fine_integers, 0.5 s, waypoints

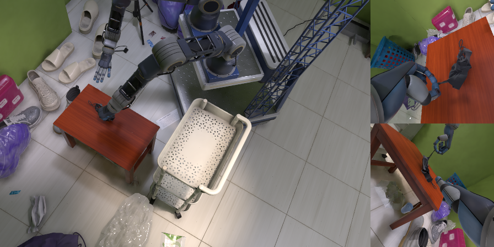R 729 -70 382, 15 23 -96, 52 81 27, 25, tips 46 87 62, 22 120 81, 4 129 86, -15 122 82. L 763 219 455, -16 2 -99, -98 9 16, 0, tips 15 -30 91, 17 -41 91, 6 -38 54, -8 -35 48. Camera 794 878 1842, -25 -35 -90, -95 28 16
72899,-7025,38209,8483,29175,4041,2481,4622,8710,6231,2200,12048,8106,352,12854,8574,-1501,12183,8182,76339,21912,45502,20474,-22415,-1897,0,1463,-3028,9085,1728,-4099,9134,581,-3774,5399,-826,-3545,4803

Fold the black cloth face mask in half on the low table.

72897,-7050,38205,8484,29175,4042,2460,4632,8704,6233,2196,12035,8121,343,12868,8558,-1494,12183,8183,74937,25217,42446,16040,-25794,-2619,39,1503,-3492,8844,1697,-3737,8890,580,-3775,5390,-821,-3468,4871
